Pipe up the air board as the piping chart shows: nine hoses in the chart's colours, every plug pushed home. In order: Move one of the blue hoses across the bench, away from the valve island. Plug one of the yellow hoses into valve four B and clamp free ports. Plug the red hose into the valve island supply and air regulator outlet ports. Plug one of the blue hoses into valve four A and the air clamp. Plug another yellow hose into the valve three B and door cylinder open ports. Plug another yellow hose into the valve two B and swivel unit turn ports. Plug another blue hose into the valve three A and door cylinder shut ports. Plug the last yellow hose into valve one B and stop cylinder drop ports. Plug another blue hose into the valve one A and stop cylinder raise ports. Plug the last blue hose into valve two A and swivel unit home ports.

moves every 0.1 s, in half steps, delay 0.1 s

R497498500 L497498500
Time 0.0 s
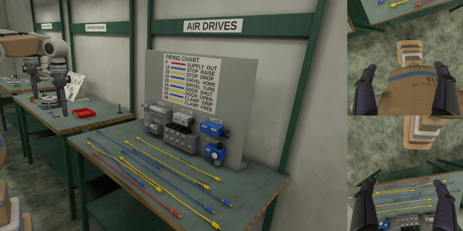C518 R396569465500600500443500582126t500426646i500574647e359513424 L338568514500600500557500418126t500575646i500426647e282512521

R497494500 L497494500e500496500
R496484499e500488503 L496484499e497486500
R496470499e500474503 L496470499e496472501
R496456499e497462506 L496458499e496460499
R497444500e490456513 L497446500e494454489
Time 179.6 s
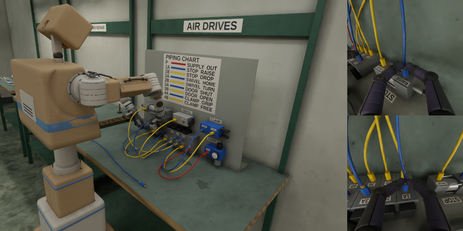C518 R495635573513594532429486569000t500492647i500508647e481547500 L457642609555580477443557560002t500509647i500490648e374560597

Rt500526484i500464476 L507494510t500473484i500538474
R510496507t500514492i500479488 L506494509t500486492i500523487
R507496504t500499498i500499498 L503496506t500501498i500503497
R504496501t500493499i500506499 L501496504t500507499i500495499
R501496499t500493500i500507500 L499494501t500507500i500495499
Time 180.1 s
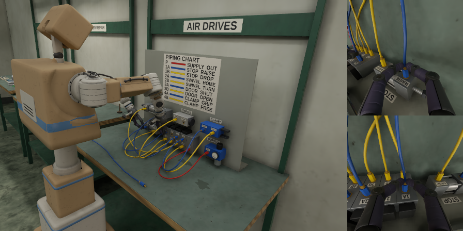C518 R495635573513593533429486569002t500490646i500509646e482546500 L457642609556580477443557560003t500509646i500490647e374560598

R494498494i500508501 L492494494t500507501i500493500
R493490490t500498500i500508502 L483482494t500502500
R490482484i500503501 L475470497i500498500
R486472477i500499500 L462450504t500499500i500501500
R481466469 L453434509
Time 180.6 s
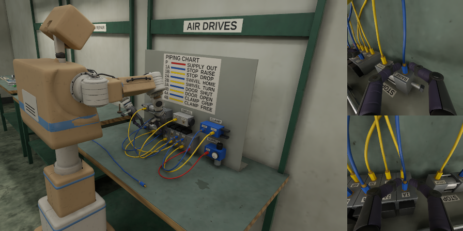C518 R495633572514593534429486569016t500484646i500516647e485544498 L454639610556580478443556560016t500516646i500484647e368557601

R474456453e529458472 L445422515499498501500e445444526
R468448442e530450465 L443420516497496503500
R467434437e527446462 L445430512496490507500
R468422439e520444463 L448444504494482511500
R474412445497504503500e513440465 L451466492493476513500
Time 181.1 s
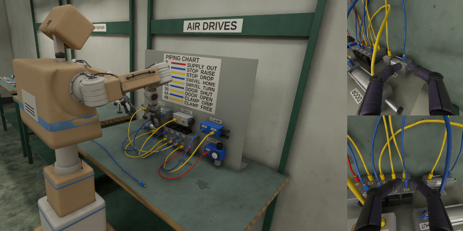C518 R488622561514593534429485569014t500484646i500515647e492533489 L441622614556580480440556557014t500515646i500485646e352544608

R479408447497510506500e505438468 L451486481491470514500
R482422445494520508500e503448469 L449506471491468517500
R484446438491526511500 L450516463491470517500
R484470423490532513500 L450520460491468517500
R483492414490536513500 L448522458491468517500
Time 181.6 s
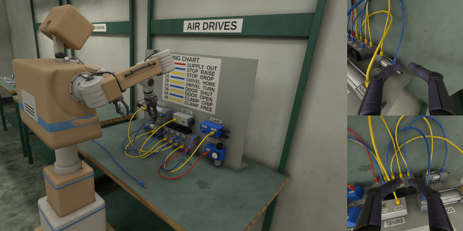C518 R482602547514594531439484577014t500484646i500515647e495519480 L428620609550586488421550535014t500515646i500485646e341541609

R484512409490538513500e513488470 L448524458491468517500
R484522409489538514500e513490470 L448524458491468517500
R483530408490538515500e517502469 L447524460491468517500
R484538412490538515500 L450522460490468515500
R485546414490538513500 L450524460490468515500
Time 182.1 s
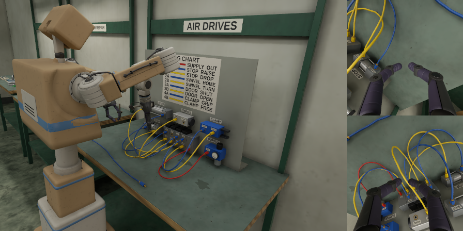C518 R478606522510598518472485595014t500484646i500515647e499517471 L413627599538592495408539504014t500515646i500485646e336543609

R487550418490536513500 L448524458491468517500
R485552422490536513500 L448522461491468517500e506502500
R485556425491536514500 L450522460491468517500e507502501
R485558425491536514500 L450524460491468517500e507508501
R487560423491538514500 L447524460491468517500e510510499
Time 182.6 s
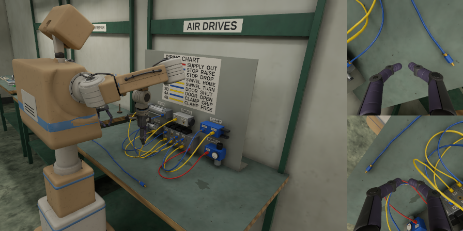C518 R475619504504599509502491600014t500484646i500515647e505526465 L401633590528596496406526476014t500515646i500485646e335545609

R487558426490536513500 L448522461491468517500
R487562426490536513500 L448524461491468517500
R487560429493536513500 L450524463493468515500
R487560429493536513500 L452526463493468515500
R488558436491532511500 L459528467491472514500
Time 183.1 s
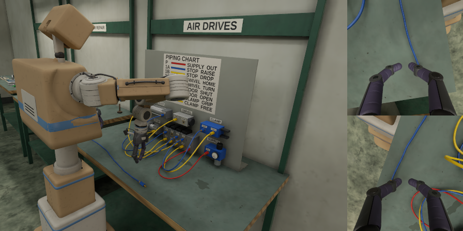C518 R471637484493600501538502592014t500484646i500515647e511540454 L386641579514599495416509446014t500515646i500485646e336548609

R489552452494526508500 L468528473493478513500
R492538469497518506500 L479524484494484508500
R495526483499512504500 L489518491499490504500
R496512493 L496508496499496501500
hold
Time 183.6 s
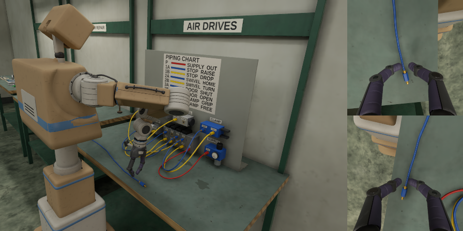C518 R469648474487599499554509584014t500484646i500515647e512550444 L380648575507599492425500433014t500515646i500485646e338553609

L500498500500500500500
hold
L499498499
hold
hold
R499498501
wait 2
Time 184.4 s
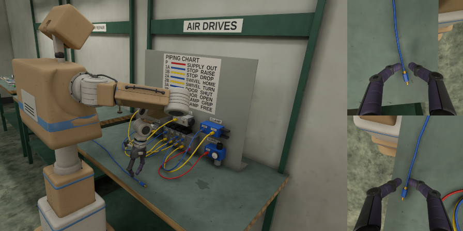C518 R469648474487599499554508584014t500484646i500515647e512551444 L380648575507599492425500433014t500515646i500485646e338553609

hold
R504504496 L494504506
R514510492 L489512514
R520514489 L486516520
R520514489 L486516520
R513516490 L490516513
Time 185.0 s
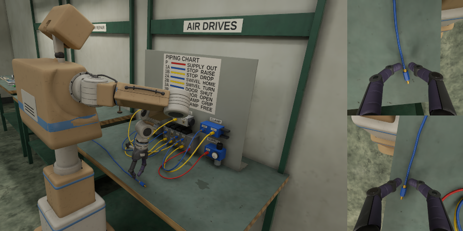C518 R472650474487599499554508584014t500484646i500515647e512552441 L379650577507599492425500433014t500515646i500485646e335554609

R509516492 L494518508
R503514494500500500500 L497514503
R499508499t500504500i500495500 L499510499t500495500i500505500
R497506500 L499506499
R497504500t500504500i500495500 L499504499t500495500i500505500
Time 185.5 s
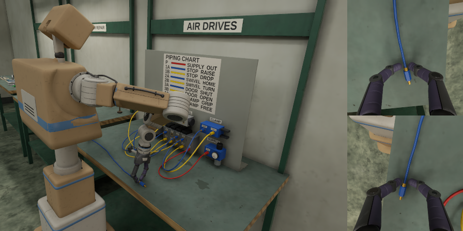C518 R474654472486599498554509584012t500485646i500514647e512554439 L378654579507599492425500433012t500515646i500486647e333557608

R499502499t500504500i500495500 Lt500495500i500505500
Rt500504500i500495500 Lt500495500i500505500
Rt500504500 Lt500494500i500506500
Rt500505500i500495500 Lt500493499i500507499
Rt500506500i500494500 Lt500497499i500508499
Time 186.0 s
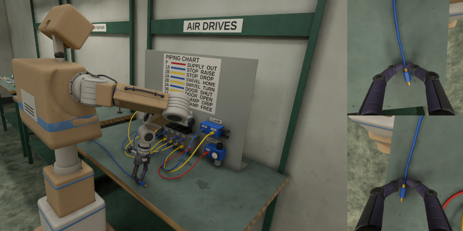C518 R474655472487599499554508584003t500490646i500509647e511554439 L378655579507599492425500433003t500510647i500490648e333557608

Rt500503499i500497499 Lt500487494i500518492
Rt500514494i500481491 Lt500476487i500532481
R497502497t500524487i500467480 L497502497t500468480i500541470
R497494497t500530481i500459470 L499494499
R497484497i500459471 L499486499
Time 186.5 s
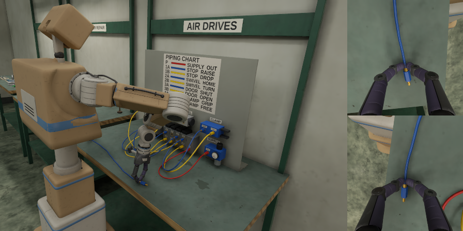C518 R474654472487599499554508584001t500491647i500508647e511554439 L378655579507599492425500433001t500510648i500492648e333557608

R499470499 L499470499e503478503
R499462499 L497462497
R499472499t500527484i500462475 L497472497t500471483i500538475
Rt500521488i500470482 L499486499t500476488i500530482
Rt500515493i500478489 Lt500482492i500522489
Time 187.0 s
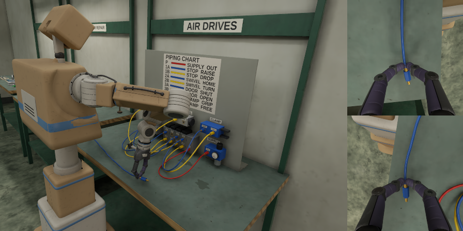C518 R474649472487599499554508584000t500492647i500507647e512551438 L378649579507599492425500433001t500510647i500492648e333553609

hold
hold
hold
hold
R503490503499498499500 L500492500501504501500
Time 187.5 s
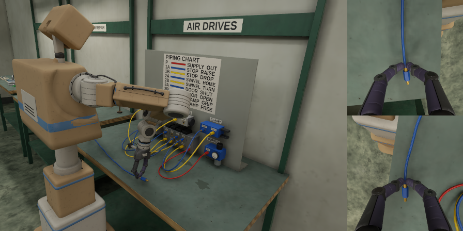C518 R474649472486599499554509584000t500491647i500508648e512551438 L378648579507599492425500433002t500510648i500491648e333553609

R508484511500496497500 L500484500501506501500
R517472523501494493500 L504472501506510503500
R522462531503492489500 L507462501507514504500
R528450543503488486500 L511452503508520506500
R532444550506484486500 L513444507508524506500
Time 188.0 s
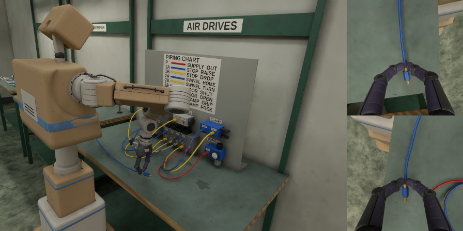C518 R477644477491600499551506586000t500491647i500508648e512547442 L379644580505600495421500439002t500510648i500491648e336549609

R530442554507480487500e497454531 L518440513508528503500
R526444555510476490500e497458520 L524442519508530500500t500480489i500526485
R519442560514472495500e496460510 L528442526507532496500t500481490i500525486e511444494
R516440562518470496500 L532442533507534493500t500482491i500522488e500440494
R515440564520468497500 L536442537507536490500e493452493
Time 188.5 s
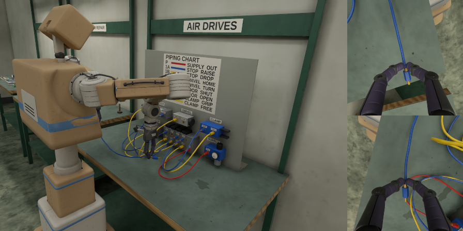C518 R484631490500600505536496593000t500491647i500508648e511536448 L383631583503600501409503458002t500510648i500491648e341538609

R515440564520466497500 L539440537507536490500
R512442564520466497500 L541442536506536492500
R509442567520466497500 L542446532506536492500
R502440571518466499500 L549452522507536490500
R493440576521466499500 L558456513507536490500
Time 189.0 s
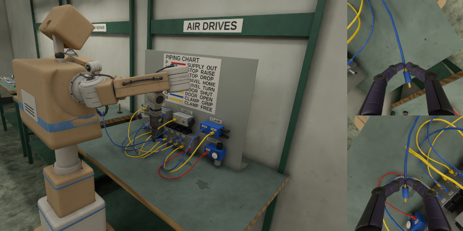C518 R488616507498598521508479597000t500491647i500508648e510530446 L394616593511599504401512489002t500509647i500491648e339528608

R485448582521468499500 L564462505507536490500
R479454587520468497500 L568466498507536490500
R475464594518466499500e488490554 L569468494507536490500
R473472599521466499500t500517491i500476487e485496559 L569470494506536489500
R472480603521466499500t500520490i500472484e485504562 L569470494506536489500
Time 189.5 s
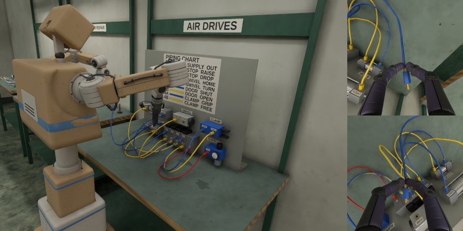C518 R485603529491593536479463590000t500491647i500508648e508526455 L410607596521598505404519522002t500509647i500491648e347524606

R471488601521468499500t500522488i500468481 L571472492507536490500
R472494603521468499500t500525486i500465478 L572476491507536490500
R475498600521468499500t500527484i500462475 L572482491506536489500e544494485
R476498590520470497500t500529482i500460471 L565490495504532490500
R478500578517474497500 L557494495506528492500t500481491i500525487
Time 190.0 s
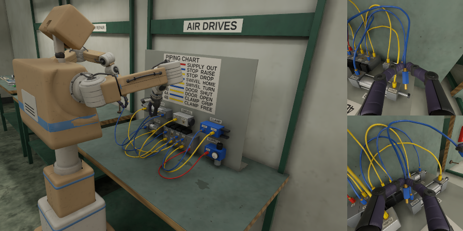C518 R477600559477585547451448570000t500492647i500507647e503528472 L431600594531595501421525555002t500509647i500491648e357521603

R484498558513482499500 L541496496504520493500t500482491i500523488
R490498535510490499500 L526496495503514494500t500483492
R493498515t500527484i500463475 L510498496
Rt500521488i500471482 L501498496
Rt500515493i500479489
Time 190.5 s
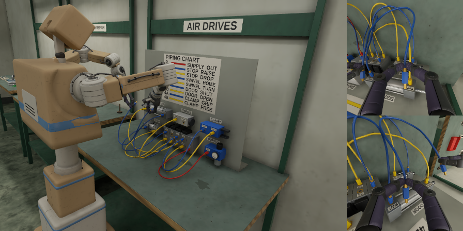C518 R474600573471581551441443557000t500492647i500507647e498531481 L441600594535594498432527568002t500509647i500491648e363522600

hold
hold
hold
R499498496
R500498494
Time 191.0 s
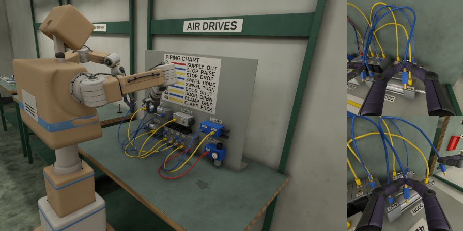C518 R473600573471581552441442557000t500491647i500507648e498532481 L441600594535594498432527568002t500509647i500491648e363522601

hold
hold
hold
hold
B500497500
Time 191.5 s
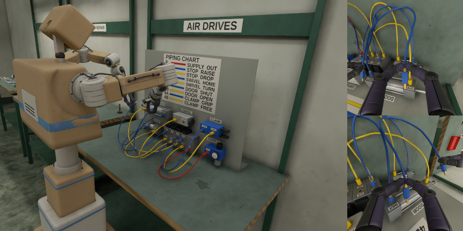C518 R474600572471581552441442557000t500491647i500507648e499532481 L441600594535594498432527568002t500509647i500491648e363522601

B500487500
B500474500
B500460500
B500449500
B500441499
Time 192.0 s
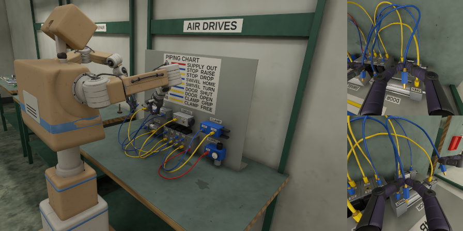C518 R480600566471581551441443557000t500491647i500507648e506532474 L448600588536593498432528568002t500509647i500491648e371522594

B500436499
B500435499
B500437500
B500444500
B500454500
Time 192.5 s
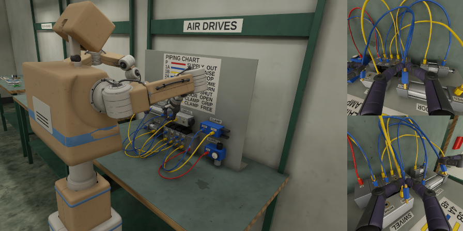C518 R504600544471581552441442557000t500491647i500507648e529532453 L471600566535594498432527568002t500509647i500491648e393522573

B500467499
B500482499
hold
hold
hold
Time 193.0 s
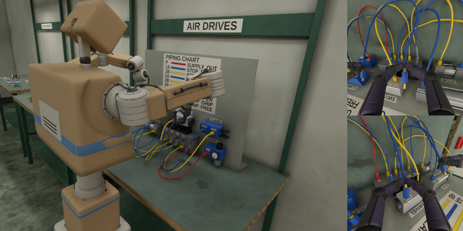C518 R515600534471581552441442557000t500491647i500507648e539532443 L482600555535594498432527568002t500509647i500491648e404522563

hold
hold
hold
hold
hold
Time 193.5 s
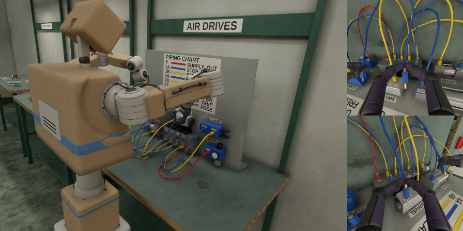C518 R515600534471581552442442557000t500491647i500507648e539532442 L482600555535594498432527568002t500509647i500491648e404522562

hold
hold
hold
hold
hold
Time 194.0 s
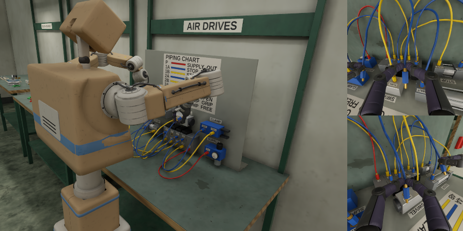C518 R515600534471581552441442557000t500491647i500507648e539532442 L482600556535594498432527568002t500509647i500491648e404522563

R497500500 L501506496
R496504501 L506518497
R493510504 L513538496
R491514508 L518556496
R490520513 L524576496
